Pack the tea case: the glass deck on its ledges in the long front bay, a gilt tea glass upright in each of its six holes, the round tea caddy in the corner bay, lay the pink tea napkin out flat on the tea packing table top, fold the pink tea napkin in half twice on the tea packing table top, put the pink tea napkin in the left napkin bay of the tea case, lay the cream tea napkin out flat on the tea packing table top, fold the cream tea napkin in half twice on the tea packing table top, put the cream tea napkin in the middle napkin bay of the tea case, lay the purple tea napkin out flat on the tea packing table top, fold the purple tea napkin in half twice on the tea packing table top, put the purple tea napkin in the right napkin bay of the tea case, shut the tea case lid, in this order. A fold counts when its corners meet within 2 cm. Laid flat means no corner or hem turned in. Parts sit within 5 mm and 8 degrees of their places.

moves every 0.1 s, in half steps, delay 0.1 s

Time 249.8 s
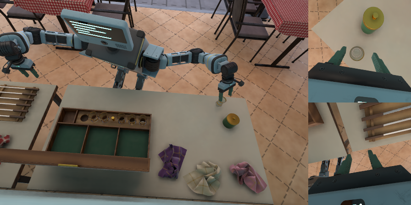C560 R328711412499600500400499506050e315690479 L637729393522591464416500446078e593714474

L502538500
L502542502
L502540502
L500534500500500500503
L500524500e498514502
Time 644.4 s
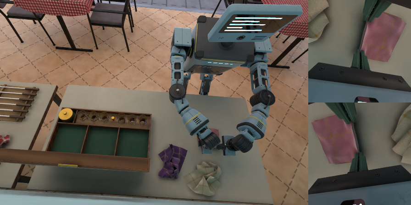C560 R595755318516598511494512401002e548697377 L618754316485598515506486599003e671695371

L501504494
hold
hold
hold
R498502498498500502514 L502500500498500500515
R498502498498500502510 L500500500498500500510
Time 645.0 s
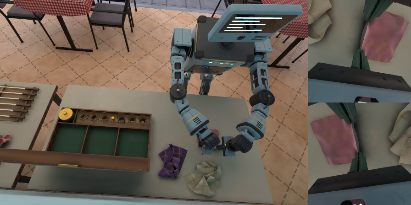C560 R595756317516598511494512401002e549697377 L618755315485598514506487599004e671695371

L500502500500500500500
L498500500
hold
hold
hold
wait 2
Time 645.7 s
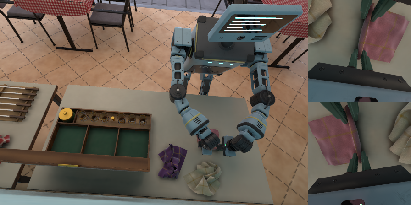C560 R594756317515598510494511401012e548697377 L618755315485598513506488599013e671695370

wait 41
R500500500500500500513 L500500500500500500512
hold
hold
hold
R500500500500500500513 L500500500500500500513
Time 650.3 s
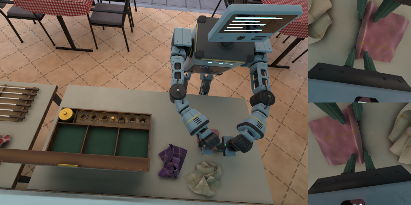C560 R594756317515598510494511401025e548697377 L618755315485598513506488599025e671695370

hold
hold
hold
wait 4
R500494500 L500494500e502490498
R500486502 L500486500
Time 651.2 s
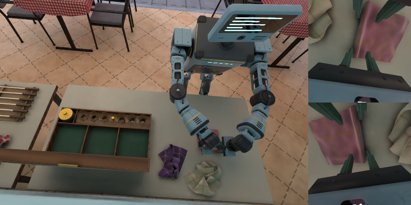C560 R594755317515598510494511401038e548697377 L618754315485598513506487599038e672694370

R500474500 L500474500
R500466500 L500464502
R501460508e482478502 L503460508
R500462518498500500500e466478501 L504464518498500500500
R501472532496502500500 L503474532494500501500
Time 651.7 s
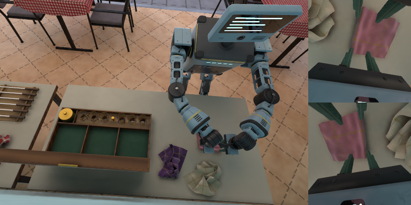C560 R594746319515598509494510401038e544692377 L619745317485598512506488599038e676690369

R502480544494500501500 L504482544492500501500
R502486550492500499500 L506488550494500501500e562490503
R500490552492500499500 L509492553494500501500
R501498554 L507498554494500501500
R503508554496500500500 L507506554496500500500
